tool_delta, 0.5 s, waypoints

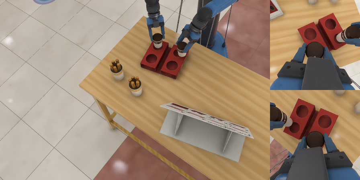R -26 1302 1038, 7 87 -49, -99 0 -16, 60. L 110 1295 955, -51 82 -25, -44 0 90, 59. Camera 1436, -11 88 47, 99 12 0

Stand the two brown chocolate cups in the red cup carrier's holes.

R499500502500500500497 L500532512497501503497
